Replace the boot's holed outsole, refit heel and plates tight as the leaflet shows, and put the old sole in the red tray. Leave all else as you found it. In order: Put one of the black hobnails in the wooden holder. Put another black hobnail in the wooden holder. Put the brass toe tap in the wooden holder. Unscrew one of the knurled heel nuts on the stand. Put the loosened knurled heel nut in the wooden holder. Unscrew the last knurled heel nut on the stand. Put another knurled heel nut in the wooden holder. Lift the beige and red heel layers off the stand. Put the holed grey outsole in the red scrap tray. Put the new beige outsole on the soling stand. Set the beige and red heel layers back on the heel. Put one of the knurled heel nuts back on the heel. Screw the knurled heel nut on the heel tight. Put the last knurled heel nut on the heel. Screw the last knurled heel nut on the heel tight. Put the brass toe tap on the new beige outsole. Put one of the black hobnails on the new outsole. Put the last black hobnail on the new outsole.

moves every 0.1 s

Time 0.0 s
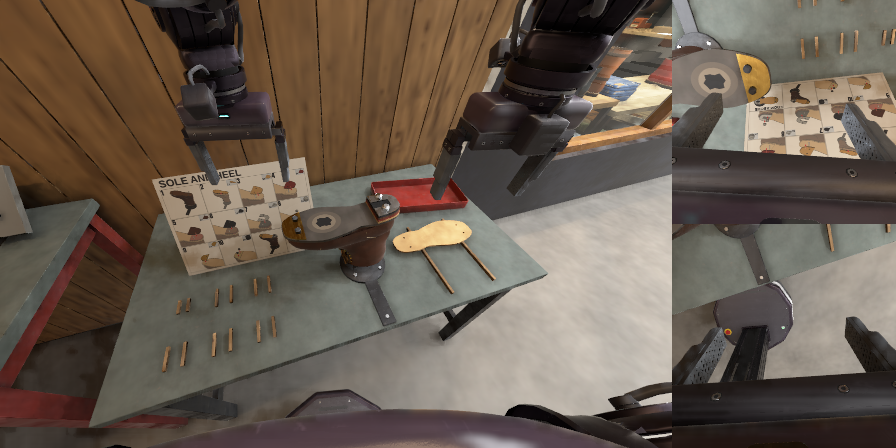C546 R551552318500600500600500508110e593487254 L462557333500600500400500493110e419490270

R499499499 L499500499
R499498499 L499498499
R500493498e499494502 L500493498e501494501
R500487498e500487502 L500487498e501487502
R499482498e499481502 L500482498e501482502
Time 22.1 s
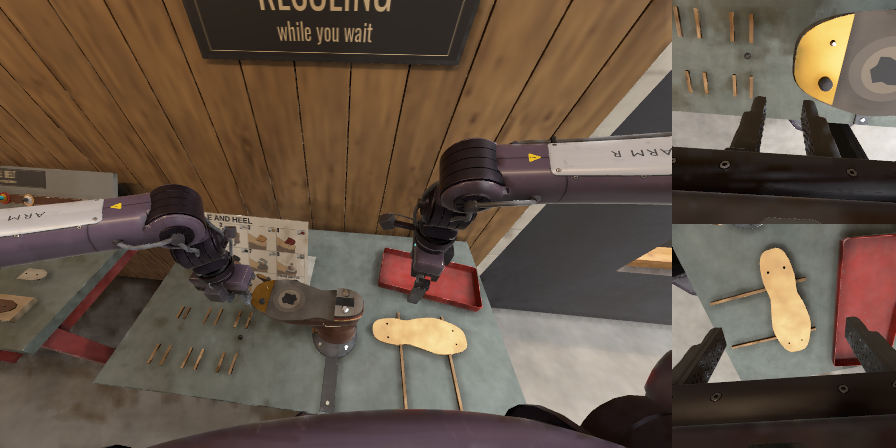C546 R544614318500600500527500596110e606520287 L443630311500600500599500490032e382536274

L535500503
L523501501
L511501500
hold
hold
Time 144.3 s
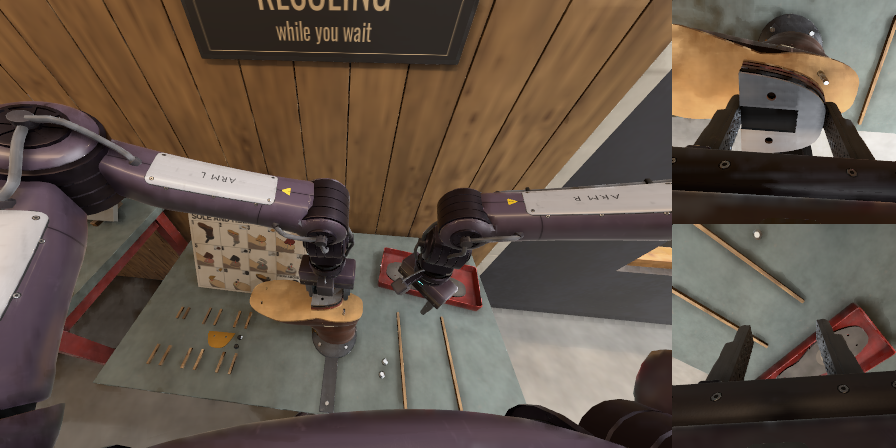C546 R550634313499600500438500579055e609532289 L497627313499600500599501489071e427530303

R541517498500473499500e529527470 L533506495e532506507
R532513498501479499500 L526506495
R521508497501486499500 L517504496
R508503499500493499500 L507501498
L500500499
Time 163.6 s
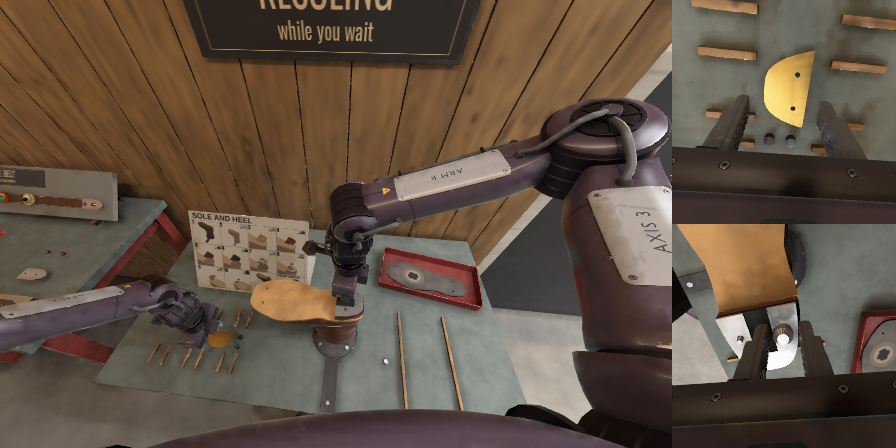C546 R506633317500600500523500597027e572531311 L404688307500600500509500600062e376563263

R502499499501447500500
R501499499500446500500
R501499499500446500500e493488498
R501499500500446501500
R501500499500446501500e492487496
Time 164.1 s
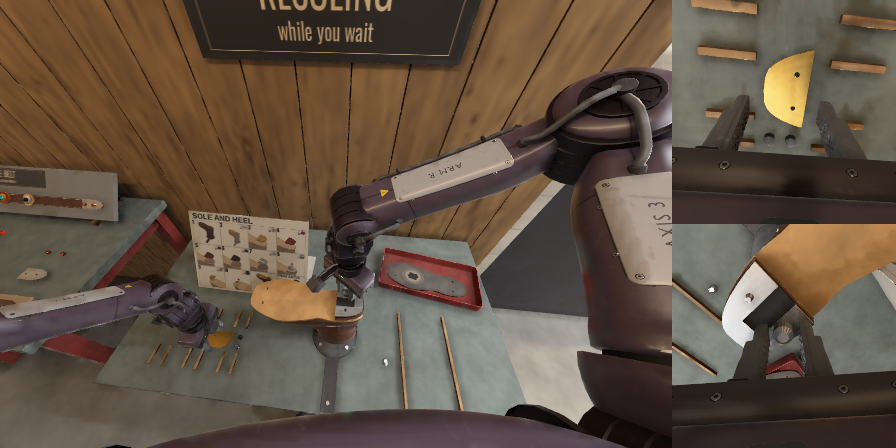C546 R506633317500600500421500562027e569524310 L404688307500600500509500600062e377563263

R501500499500446500500
R501499499500446500500
R501499499500446500500e490487496
R501499499500447500500
R501499499500446500500
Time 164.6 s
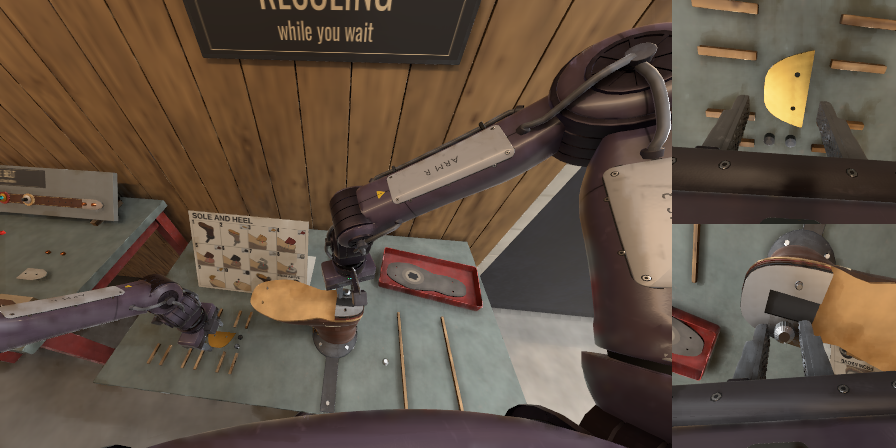C546 R506633317500600500404500473027e564516307 L404688307500600500509500600062e376563263

R502499498500446501500e496496498
R502499499500447501500e498499499
R502500499500446500500e500503501
R501499499500446500500
R500499499500447500500e499501501
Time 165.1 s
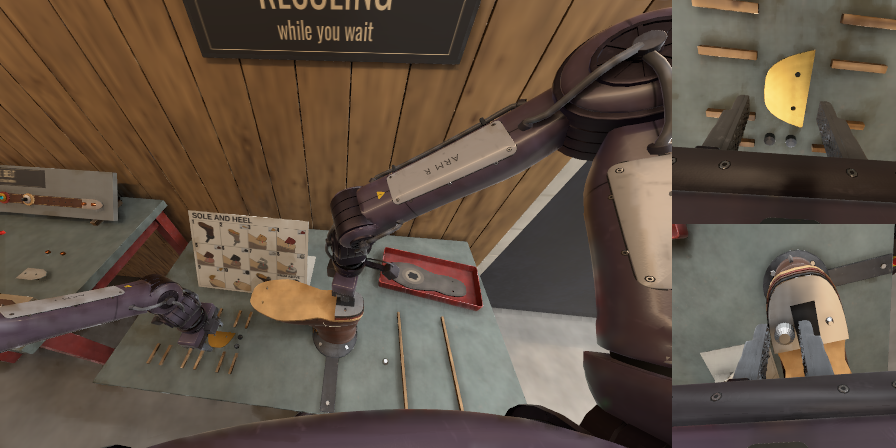C546 R506632317500600500484500401027e563514306 L404688306500600500509500600062e376563263

R500499499500446500500e499502502
R501500499500446500500e500503502
R502500499500446500500
R502499499500446500500e499501500
R501499499500447500500
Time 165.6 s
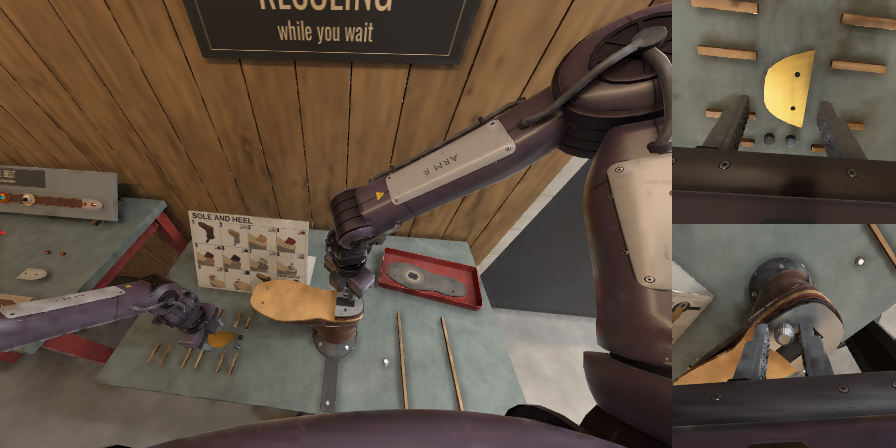C546 R506632317500600500577500437027e563514306 L404688307500600500509500600062e376563263

R501500499500453500500
R501499499500461500473
R501499499500475500500
R501499499500488500500
hold
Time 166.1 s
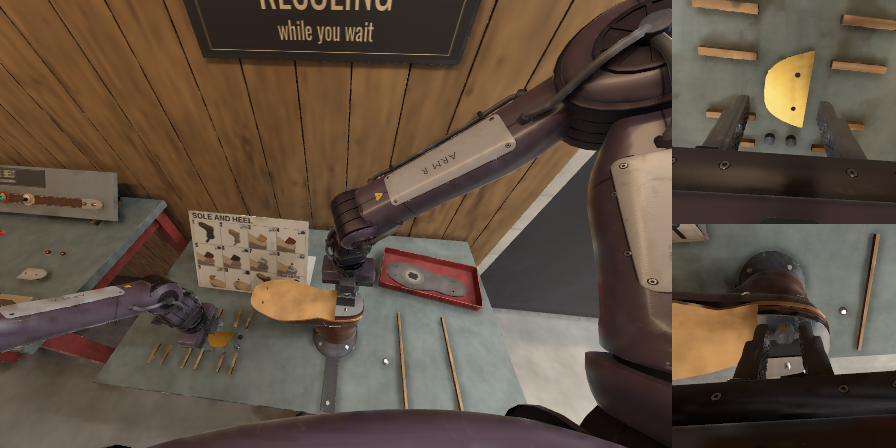C546 R506632317500600500600500491027e560511305 L404688307500600500509500600062e376563263

hold
hold
hold
hold
R501500499500515500500
R501500499500531500500
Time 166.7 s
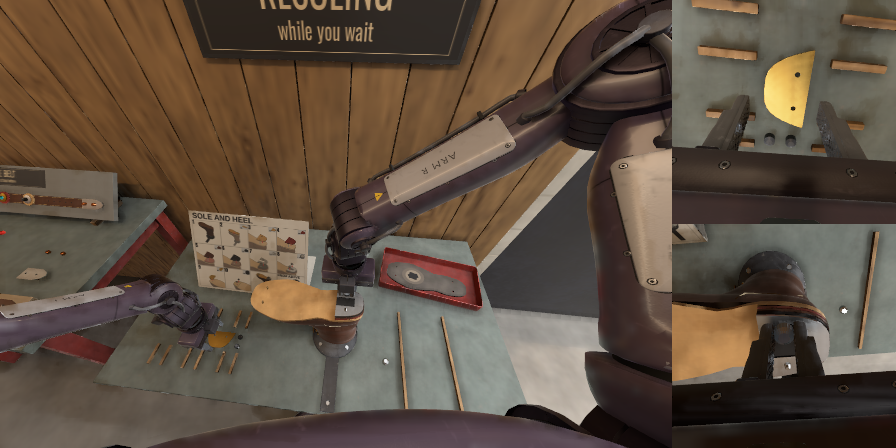C546 R506632317500600500599500490017e561512305 L404688307500600500509500600062e376563263

R501500499500542501500
R501500499500550501500
R501500499500553500500
R501500499500553500500e507512505
R501500499501554500500
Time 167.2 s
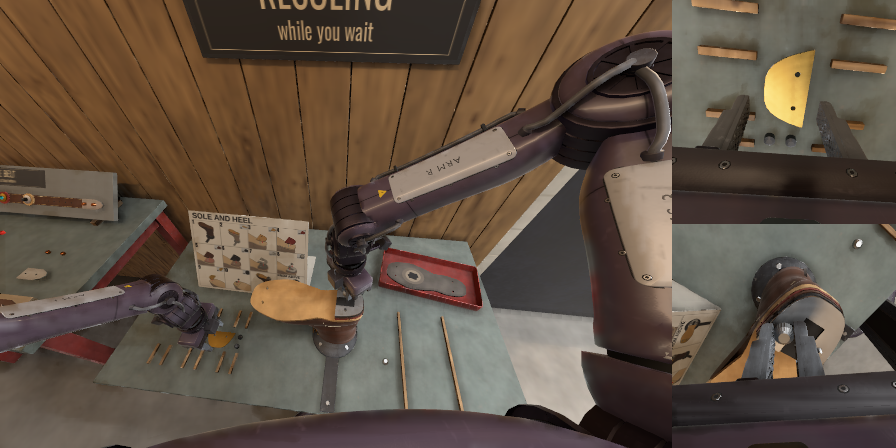C546 R506632317500600500546500411017e566519308 L404688307500600500509500600062e376563263

R500500499501554500500
R500500499500554501500
R500500500500553501500
R500500500501554500500e504511504
R500500500501554500500
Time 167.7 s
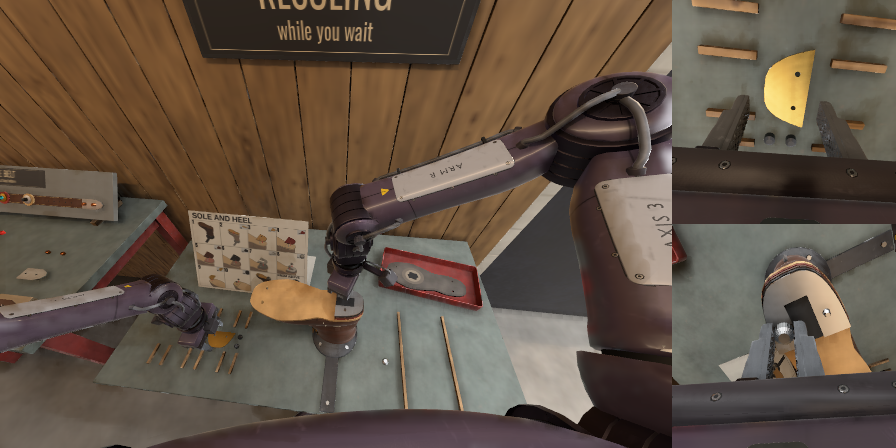C546 R506633317500600500446500416017e570526311 L404688307500600500509500600062e376563263

R500500500501554500500
R501500500501554500500
R501500500501554500500e504510502
R501500500501554500500
R501500500501553500500
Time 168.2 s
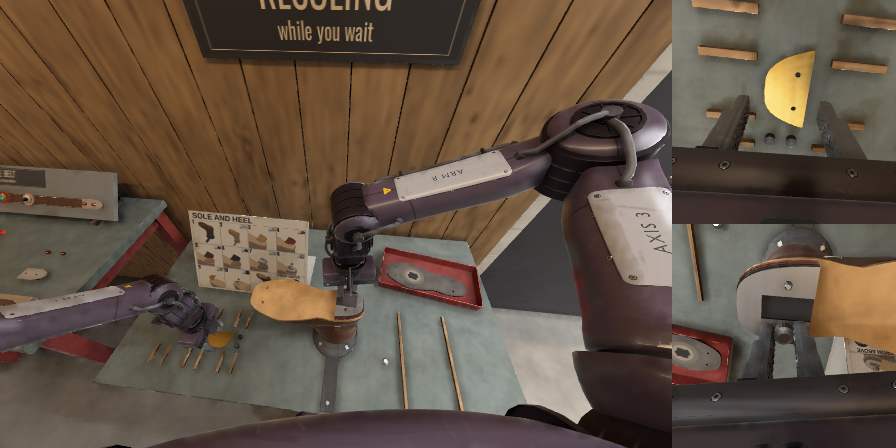C546 R506632317500600500400500493017e573533312 L404688307500600500509500600062e376563264

R501500500500553500500
R501500500500554500500e498501501
R501500500500554500500e497496500
R501500500501554500500e499500500
R501500500501554500500e498499500
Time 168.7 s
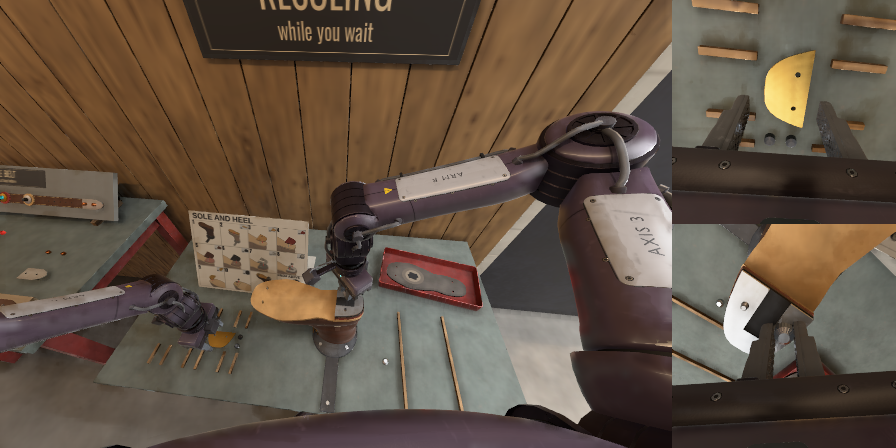C546 R506632317500600500452500588017e574535312 L404688307500600500509500600062e376563264

R501500500500554500500
R501500500500554500500e498501501
R501500500500554500500e497496500
R501500500500552500500
R501500499500545500500e501505501
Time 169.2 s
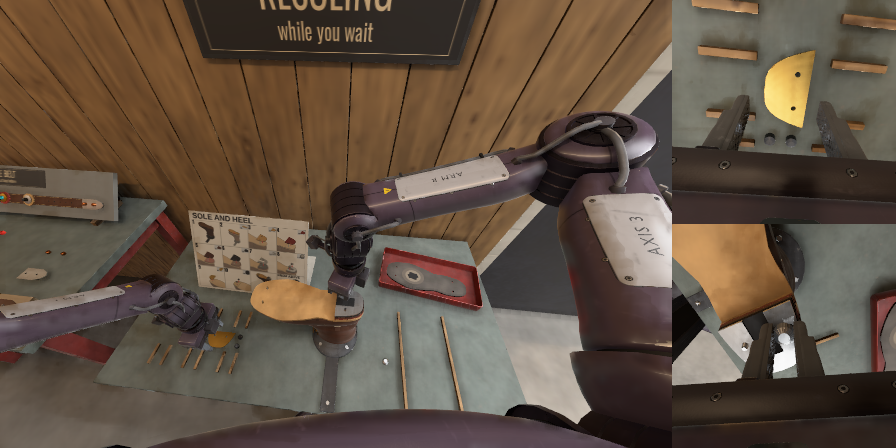C546 R506633317500600500551500586017e574536312 L404688307500600500509500600062e376563264

R501500499500536500500e497495500
R501500499500524500500
R501500499500514500514
R501500499500508500510
R501500499500502500500
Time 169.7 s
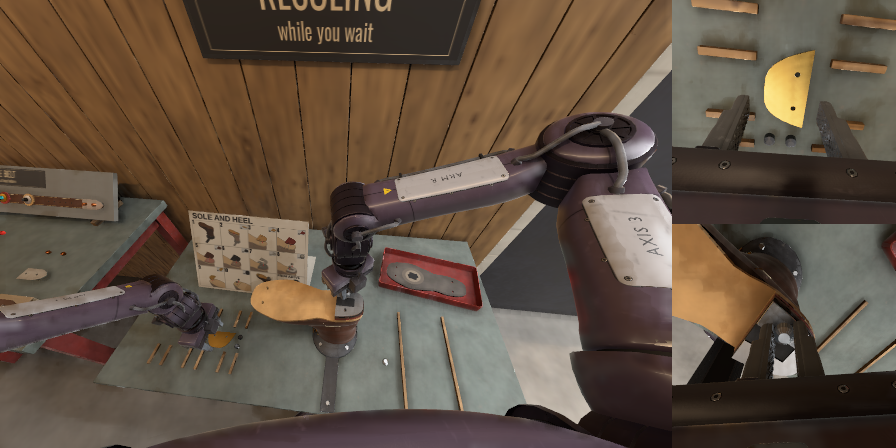C546 R506633317500600500582500558017e574535312 L404688307500600500509500600062e376563264

R501500499500486500500e497496500
R501499499500469500500
R501499499500456500500e495490499
R501499498500449500500
R502499498500447500500e494488498
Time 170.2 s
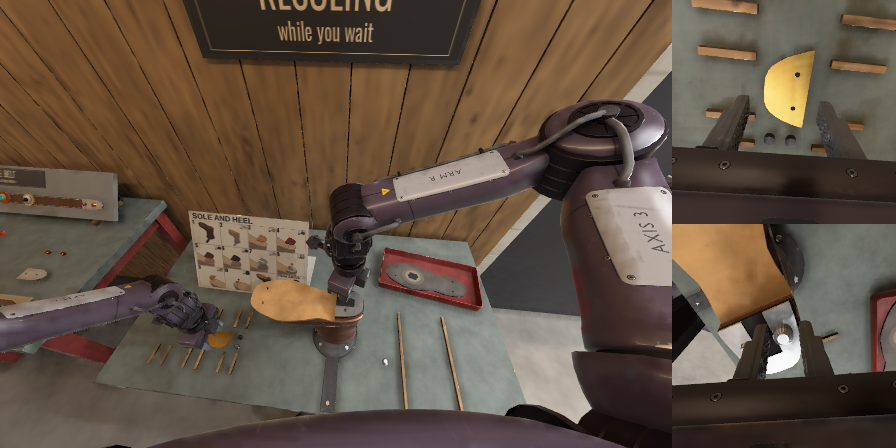C546 R506633317500600500533500594027e572531312 L404688307500600500509500600062e376563263

R501500499500447501500
R501500499500446501500e493487497
R502499499500446500500
R502499499501446500500
R501499499501446500500e491488497
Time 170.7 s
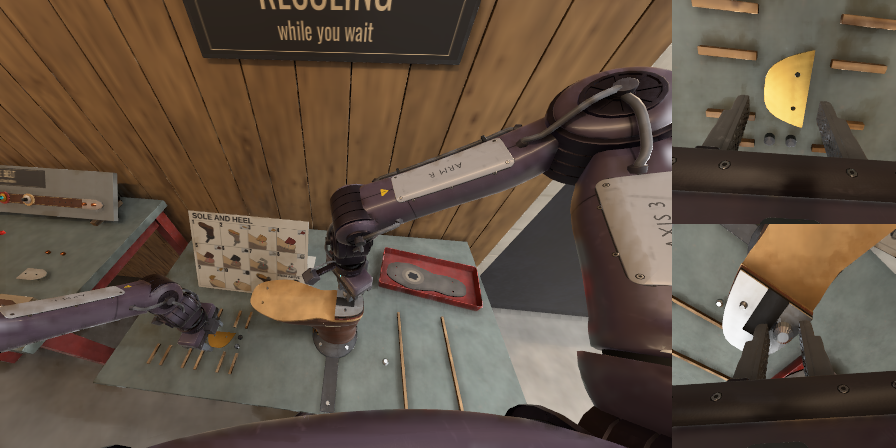C546 R506633317500600500435500576027e569524310 L404688306500600500509500600062e376563263

R501499499500446500500
R501500499500446500500e490487496
R501500499500447500500
R501499499500447500500
R501499499500446500500
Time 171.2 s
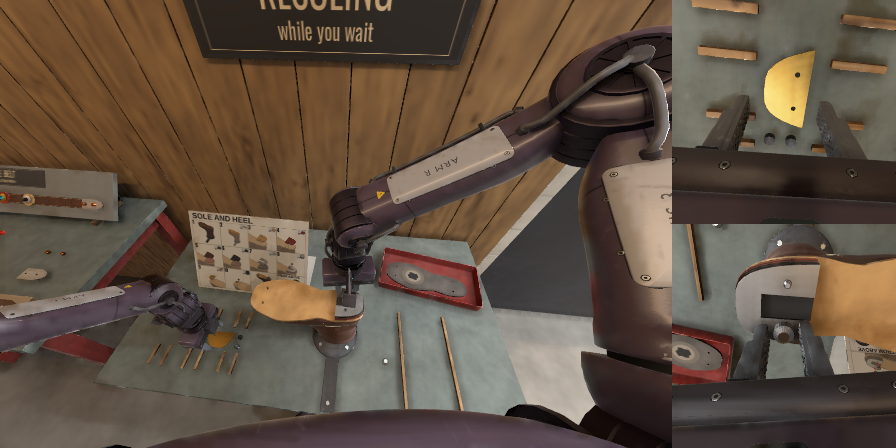C546 R506633317500600500401500484027e564517307 L404688307500600500509500600062e376563263

R502499499500446500500e496495498
R501499499500446501500
R501500499500446500500e500501501
R501500499500446500500
R501499499500447500500e500502501
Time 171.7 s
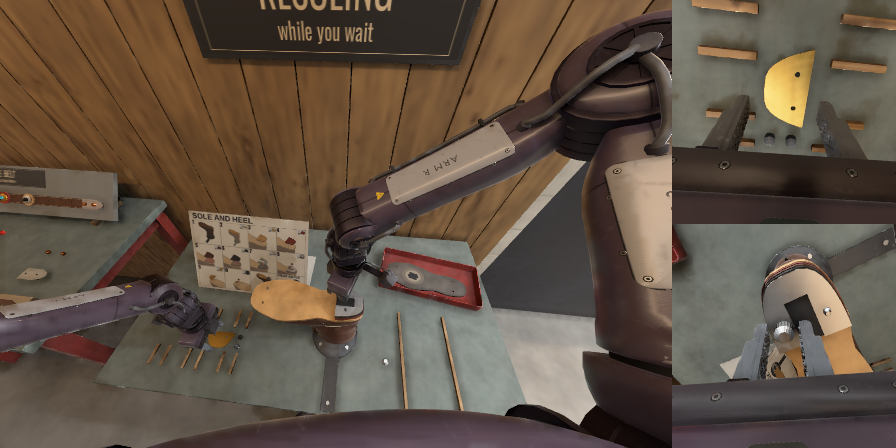C546 R506633317500600500455500411027e563515306 L404688307500600500509500600062e376563263

R501499499500447500500
R501500499500446500500e500502501
R501499499500446500500
R501499499500446500500e500502501
R501499499500446500500
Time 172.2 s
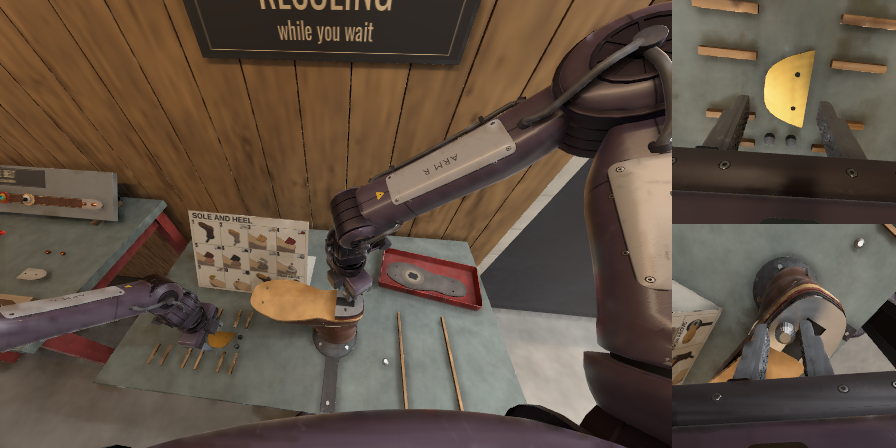C546 R506633317500600500563500422027e563514306 L404688307500600500509500600062e376563263

R502500499500447500500
R502500499500453500500
R501500499500462500473
R501499499500475500500
R501499499500488500500
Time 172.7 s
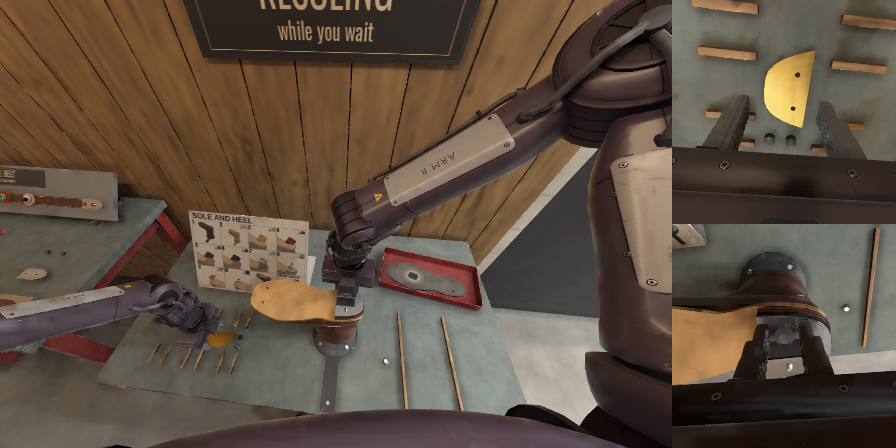C546 R506633317500600500599500489027e559510304 L404688307500600500509500600062e377563263

R501499499500496500500
R501499499500499500500
hold
hold
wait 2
R501499499500515500500
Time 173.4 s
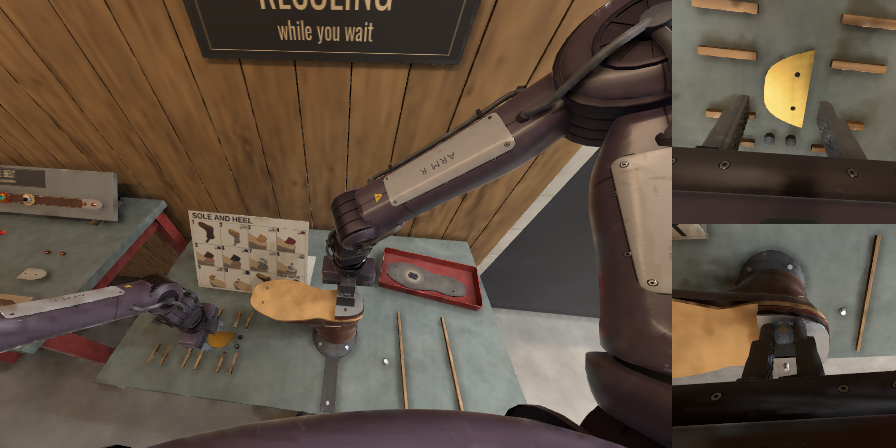C546 R506633317500600500600500493017e559510304 L404688307500600500509500600062e376563263

R501499499500531500500
R501499499500542500500
R501499499500550500500e507512506
R501499499500553500500
R501499499500554500500
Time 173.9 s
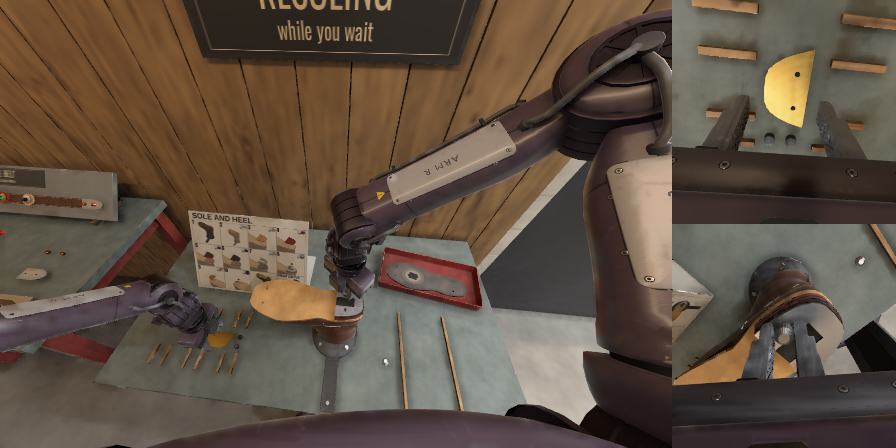C546 R506633317500600500563500422017e564516307 L404688307500600500509500600062e376563263

R500499499500554500500
R500499499500553500500
R500499499500553500500e506513505
R500499500500554501500
R500499500500554501500
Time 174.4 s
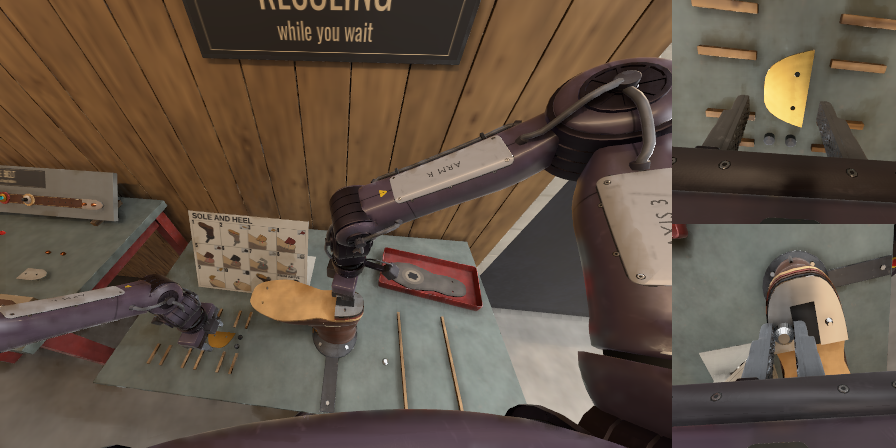C546 R506633317500600500465500406017e569524310 L404688307500600500509500600062e376563263

R500499500501554500500e504511503
R500499500501554500500
R500499500501554500500
R500499500501554500500
R501499500501554500500e503509502
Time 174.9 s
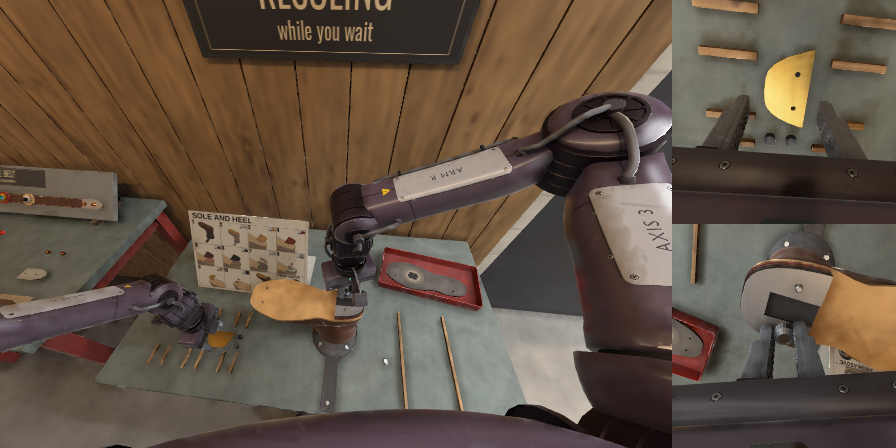C546 R506633317500600500402500483017e572531312 L404688307500600500509500600062e376563263

R501499500501554500500
R501499500500554500500
R501499500500553500500
R501499500501553500500e498501501
R501499500501554500500e497496500
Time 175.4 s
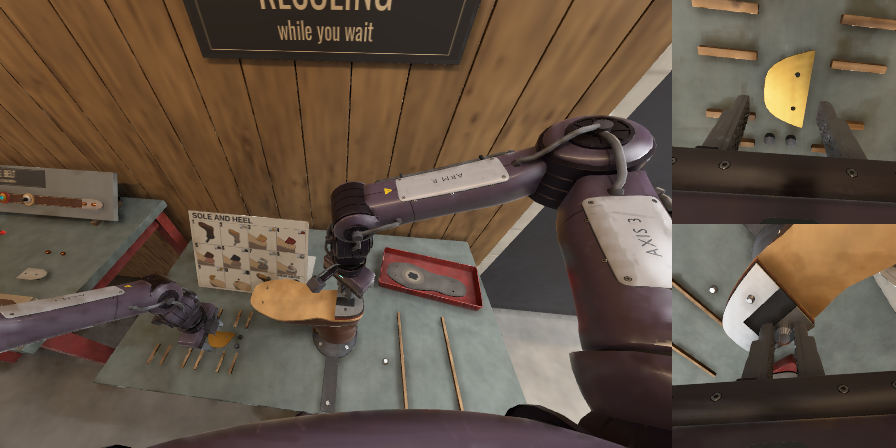C546 R506633317500600500427500569017e574535312 L404688307500600500509500600062e376563264

R501499500500554500500e499500500
R501499500500554500500e498498500
R502499500500554500500
R502499500500554500500e498500500
R502499500500552500500e497497500
